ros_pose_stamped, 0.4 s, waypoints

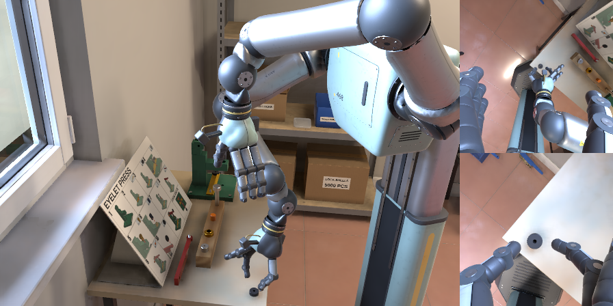R 400 74 55, 32 11 -94, 37 -93 1, 39, tips 0 -30 145, 23 100 132, 0 27 146, -23 100 132. L 482 130 424, 1 0 -100, 24 -97 0, 126, tips 0 76 145, 23 -74 147, 0 -74 147, -23 -74 147. Base. Camera 746 970 944, -26 -85 -47, -96 28 1
right_pose: {position: {x: 0.3999, y: 0.0739, z: 0.0554}, orientation: {x: -0.967, y: -0.184, z: -0.171, w: 0.025}}
right_gripper: {position: 0.0395}
right_thumb: {thumb_x: 0.0000, thumb_y: -0.0297, thumb_z: 0.1448}
right_index: {index_x: 0.0230, index_y: 0.0999, index_z: 0.1316}
right_middle: {middle_x: 0.0000, middle_y: 0.0275, middle_z: 0.1464}
right_ring: {ring_x: -0.0230, ring_y: 0.0997, ring_z: 0.1318}
left_pose: {position: {x: 0.4817, y: 0.1302, z: 0.4237}, orientation: {x: 0.993, y: 0.122, z: 0.003, w: 0.002}}
left_gripper: {position: 0.1261}
left_thumb: {thumb_x: 0.0000, thumb_y: 0.0757, thumb_z: 0.1449}
left_index: {index_x: 0.0230, index_y: -0.0741, index_z: 0.1465}
left_middle: {middle_x: 0.0000, middle_y: -0.0741, middle_z: 0.1465}
left_ring: {ring_x: -0.0230, ring_y: -0.0741, ring_z: 0.1465}
base: {forward: 0.0000, left: 0.0000, turn_left: 0.000}

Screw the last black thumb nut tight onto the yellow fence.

right_pose: {position: {x: 0.3985, y: 0.0766, z: 0.0200}, orientation: {x: -0.967, y: -0.184, z: -0.171, w: 0.026}}
right_gripper: {position: 0.0396}
right_thumb: {thumb_x: 0.0000, thumb_y: -0.0294, thumb_z: 0.1448}
right_index: {index_x: 0.0230, index_y: 0.1033, index_z: 0.1282}
right_middle: {middle_x: 0.0000, middle_y: 0.0277, middle_z: 0.1460}
right_ring: {ring_x: -0.0230, ring_y: 0.1038, ring_z: 0.1277}
left_pose: {position: {x: 0.4818, y: 0.1296, z: 0.4237}, orientation: {x: 0.993, y: 0.122, z: 0.003, w: 0.001}}
